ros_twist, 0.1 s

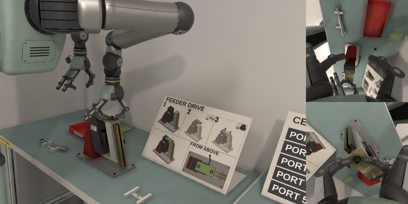R 349 -94 209, 1 -1 -100, -86 52 -1, 21, tips 0 -21 129, 23 103 129, 0 19 131, -23 103 129. L 360 154 287, 0 -1 -100, 100 7 0, 53, tips 0 36 133, 23 -103 129, 0 -35 135, -23 -103 129. Base. Camera -307 -938 598, 70 66 -28, 70 -71 6

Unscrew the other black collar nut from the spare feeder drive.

right_twist: {linear: {x: 0.000, y: 0.000, z: 0.000}, angular: {x: 0.00, y: 0.00, z: 0.00}}
right_gripper: {position: 0.012}
right_thumb: {thumb_x: 0.000, thumb_y: 0.000, thumb_z: 0.000}
right_index: {index_x: 0.000, index_y: 0.000, index_z: 0.000}
right_middle: {middle_x: 0.000, middle_y: 0.000, middle_z: 0.000}
right_ring: {ring_x: 0.000, ring_y: 0.000, ring_z: 0.000}
left_twist: {linear: {x: 0.000, y: 0.000, z: 0.000}, angular: {x: 0.00, y: 0.00, z: 0.00}}
left_gripper: {position: 0.054}
left_thumb: {thumb_x: 0.000, thumb_y: 0.000, thumb_z: 0.000}
left_index: {index_x: 0.000, index_y: 0.000, index_z: 0.000}
left_middle: {middle_x: 0.000, middle_y: 0.000, middle_z: 0.000}
left_ring: {ring_x: 0.000, ring_y: 0.000, ring_z: 0.000}
cmd_vel: {linear: {x: 0.000, y: 0.000}, angular: {z: 0.00}}
